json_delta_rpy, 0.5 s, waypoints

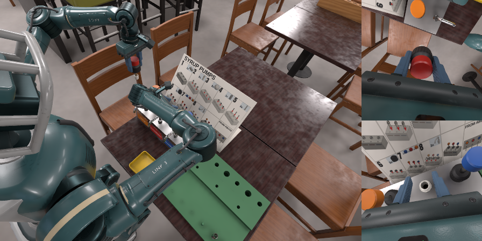R 520 -2 186, 69 -13 -71, -18 -98 0, 44. L 480 184 304, 0 0 -100, -100 -10 0, 44. Base. Camera 122 -376 850, 45 35 -82, 69 -72 7

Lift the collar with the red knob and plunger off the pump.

{"right": {"position": {"x": -0.8, "y": -0.5, "z": -38.6}, "rotation": {"roll": 0.1, "pitch": 0.4, "yaw": 0.1}}, "left": {"position": {"x": 0.2, "y": -0.2, "z": 0.2}, "grip": 0.31}, "base": {"forward": -0.1, "left": 0.2, "turn_left": 0.0}}
